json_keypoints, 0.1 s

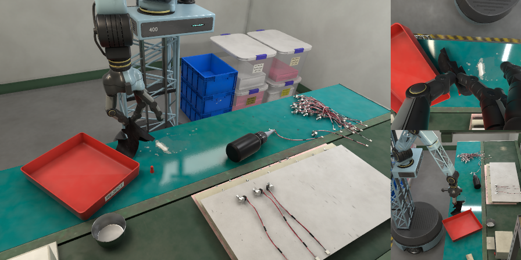R 515 -275 131, 0 3 -100, 0 100 3, 0, tips 0 -11 176, 30 94 176, 0 10 178, -30 94 176. Camera 1224 -440 633, -69 40 -61, 46 88 6
{"arm": {"points": [514.5, -278.9, 251.1, 514.6, -285.1, 130.8, 514.7, -265.1, 131.5], "thumb": [0.0, -11.3, 176.2], "index": [30.3, 94.3, 176.1], "middle": [0.0, 10.0, 178.4], "ring": [-30.3, 94.3, 176.1]}}

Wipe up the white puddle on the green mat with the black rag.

{"arm": {"points": [513.7, -261.4, 231.0, 514.0, -268.1, 110.7, 514.0, -248.1, 111.3], "thumb": [0.0, 15.9, 160.8], "middle": [0.0, -32.4, 151.8]}}
